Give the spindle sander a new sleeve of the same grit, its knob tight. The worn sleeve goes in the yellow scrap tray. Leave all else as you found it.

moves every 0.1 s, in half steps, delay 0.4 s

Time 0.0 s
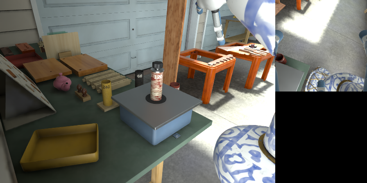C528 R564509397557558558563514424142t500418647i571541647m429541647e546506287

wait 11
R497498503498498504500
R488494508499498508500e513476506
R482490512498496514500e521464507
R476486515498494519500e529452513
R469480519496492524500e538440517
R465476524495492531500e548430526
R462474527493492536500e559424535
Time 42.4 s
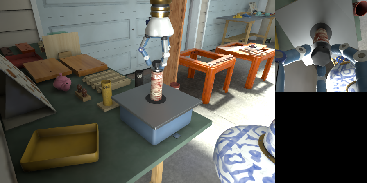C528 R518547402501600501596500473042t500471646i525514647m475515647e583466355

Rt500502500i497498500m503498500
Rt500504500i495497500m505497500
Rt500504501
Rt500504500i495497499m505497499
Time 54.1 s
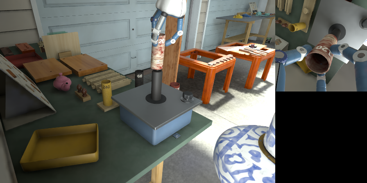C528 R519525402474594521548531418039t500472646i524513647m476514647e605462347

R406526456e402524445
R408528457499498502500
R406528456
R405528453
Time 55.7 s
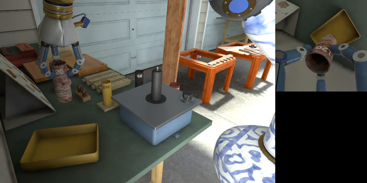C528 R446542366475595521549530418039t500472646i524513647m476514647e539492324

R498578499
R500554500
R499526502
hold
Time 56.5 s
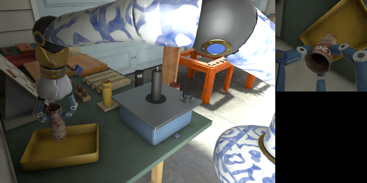C528 R439573363474595520549531418039t500472646i524513647m476514647e531505320

R502546501498500495500
R502552501496500494500
R503544499
R503534499
R501524498
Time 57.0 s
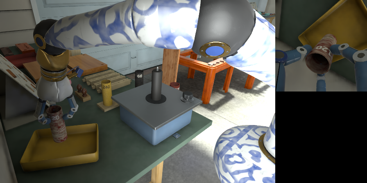C528 R439576363476595520549530418039t500472646i524513647m476514647e530506320

R500512500
hold
hold
Rt500506498i491496497m509496497
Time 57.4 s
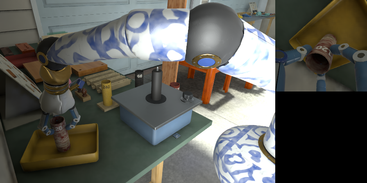C528 R440585363478596518550527418039t500472646i524513647m476514647e528510320

Rt500502499i497499499m503499499
Rt500499500i501500500m499500500
Rt500499500i501501500m499500500
Rt500498500i502501500m499501500
Rt500498500i502501500m498501500
Rt500494500i505503500m495503500
Rt500490500i509506500m491506500
Rm492505500
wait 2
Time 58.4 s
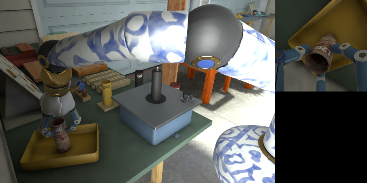C528 R440586363478596518550527418045t500469647i526515647m473515647e528510320

hold
R502496501
R500470500
R500438500
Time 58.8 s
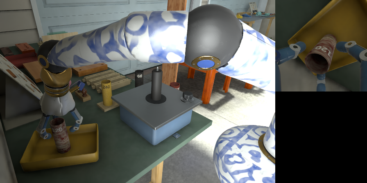C528 R440586363478596518550527418065t500460647i535520647m465520647e528510320

R504410502498502499500
R507396503496504498500
R514392508495510498500
R525394518492518499500
R543404530486530498500
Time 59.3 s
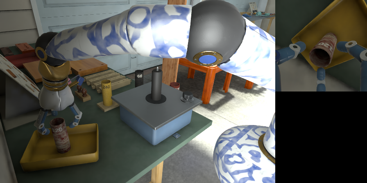C528 R440579363477596518550528418065t500460647i535520647m465520647e529508321

R556418541479540497500
R566436549476546496500
R571456552473550497500
R575472553473552497500
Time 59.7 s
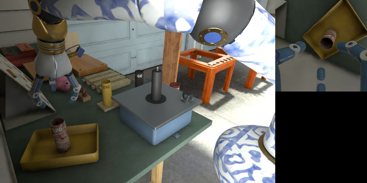C528 R443557365479597516543524413065t500460647i535520647m465520647e532501325

R576484551473552497500
R575494553474552495500
R574498551474550495500
R575500553474550495500
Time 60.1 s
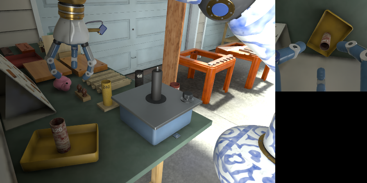C528 R457543374484599506512508401065t500460647i535520647m465520647e537492331

R576500551473552497500
R576500551473552497500
R574500551476550496500
R573500552476550496500
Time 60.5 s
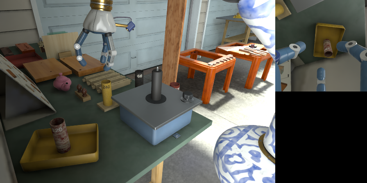C528 R474541385486599491474488404065t500460647i535520647m465520647e543486336

R573500552473550497500
R575500553473550497500
R576500550476550496500
R575500549476550496500
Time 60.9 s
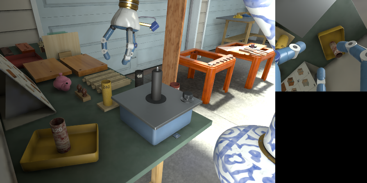C528 R488541393482596479443473422065t500460647i535520647m465520647e548482342

R574498551475550498500
R574500551473550497500
R575502549473550497500
R575508549476550496500
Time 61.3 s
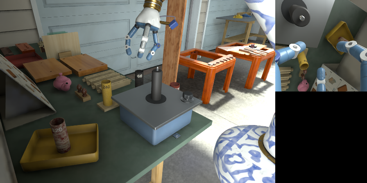C528 R506541405473591468416462461065t500460647i535520647m465520647e552480349

R575516549476550496500
R574536546475548498500
R566558543477544498500
R552580532484536497500
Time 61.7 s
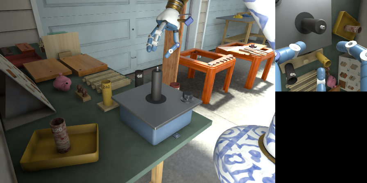C528 R522541416461585463409460503065t500460647i535520647m465520647e555480358

R534592522490522498500e493530541
R516582509495510498500
R505562504498504499500
R500534500
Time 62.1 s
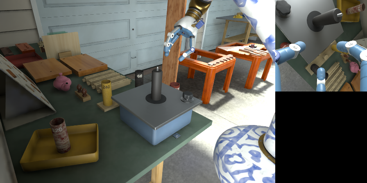C528 R537548425449578464417466543065t500460647i535520647m465520647e556484369

hold
hold
hold
R496520498
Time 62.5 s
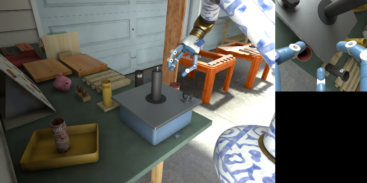C528 R541566428446577465421469554065t500460647i535520647m465520647e554490377

R495540498
R496550498
R498550499
R500548500
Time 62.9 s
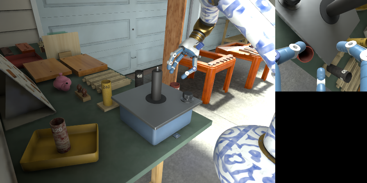C528 R542567428446577466422469554065t500460647i535520647m465520647e554491377

R500540500e483526508
R500522500e486518502
hold
hold
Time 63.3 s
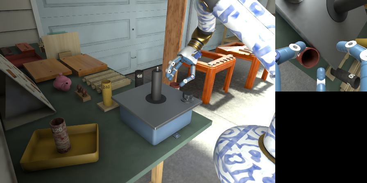C528 R541577428446577466421469554065t500460647i535520647m465520647e551495379

hold
Rt500503500i498498500m503498500
Rt500508500i493496500m508496500
Rt500501500i498499500m502499500
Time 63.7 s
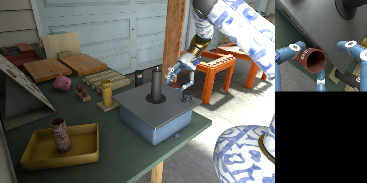C528 R541582428446577466421469554065t500460647i535520647m465520647e549499381

Rt500505499i493496498m507496498
Rt500504500i497498500m503498500
Ri496498500m504497500
Rt500501501i497498501m500500501
Rt500502499i497498499m504497498
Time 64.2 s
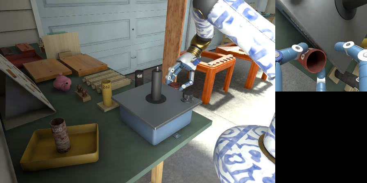C528 R541582428446577466421469554055t500465647i531518647m469518647e549499381

Rt500506498i493496498m509494497
Rt500511496i488493495m514491494
R501496498
R501470498t500512497i492495497m512490496
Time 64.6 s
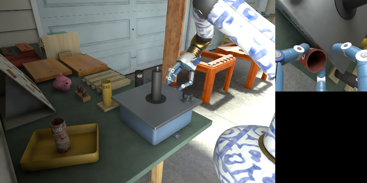C528 R541582428446577466421469554049t500467647i528516646m472517647e549499381

R498438499i496498499m510488496
R498414499m509487496
R500400500t500510497i500500501m507486496
R501392498t500508498i503502502m505488497
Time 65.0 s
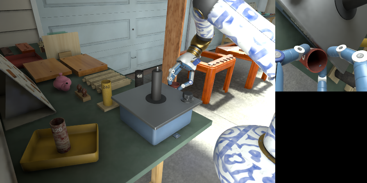C528 R541582428446577466421469554037t500469646i517510643m477517645e549499381

R501392498t500506498i506503502m502489498
R500392500t500504499i507504503m500491499
R497390501t500503499i507504502m500493499
R495392496t500505499i503502501m503493498
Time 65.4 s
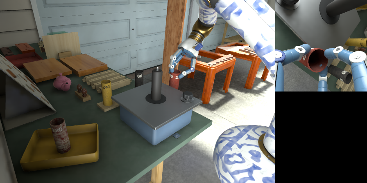C528 R541565428446577466422469554034t500469646i514508642m477518646e553491375

R491394485t500508498i498499499m508492497
R475406467t500511497i493496497m512490495e531462461
R459424449t500511496i492496496m513489494e535456446
R445452432i496498498m511489495e526462433
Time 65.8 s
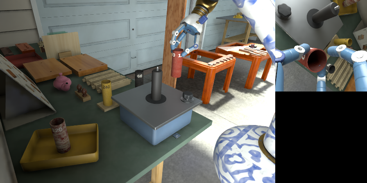C528 R540541428447578466421469554041t500468647i520511645m473516647e558483370

R437474421t500508497i501501500m507489496e518470425
R433490420t500506498i504502502m505489497e519474428
R438498424m504489497
R453508439500500500500t500508498i501500501m506488497
